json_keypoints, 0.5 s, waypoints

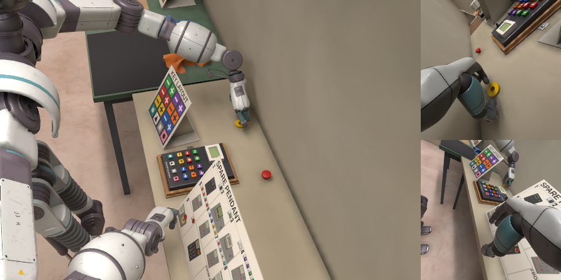R 310 -293 877, 4 5 -100, 58 81 6, 70, tips 21 13 153, 30 103 155, 6 104 155. L 726 214 798, 17 -3 -98, 0 100 -3, 31, tips 24 -22 135, 24 -94 137, 8 -54 92. Base. Camera 275 -1005 2094, 17 65 -74, 97 -24 1
{"right": {"points": [305.4, -299.3, 996.7, 283.9, -329.8, 874.2, 335.8, -256.6, 879.8], "thumb": [21.3, 13.1, 153.3], "index": [29.8, 103.3, 154.9], "middle": [5.8, 103.6, 154.5]}, "left": {"points": [705.1, 217.6, 916.4, 726.0, 239.5, 797.5, 726.3, 188.2, 799.2], "thumb": [23.7, -22.0, 135.1], "index": [24.0, -93.6, 137.2], "middle": [8.4, -53.9, 92.3]}, "base": [0.0, 0.0, 0.000]}

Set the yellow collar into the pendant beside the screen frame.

{"right": {"thumb": [21.4, 12.8, 153.3], "index": [29.8, 103.5, 154.9], "middle": [5.8, 104.0, 154.5]}, "left": {"points": [700.7, 206.7, 909.0, 721.6, 228.5, 790.0, 721.9, 177.4, 791.7], "thumb": [24.0, -21.7, 134.9], "index": [23.5, -92.9, 136.5], "middle": [8.4, -53.9, 92.4]}}
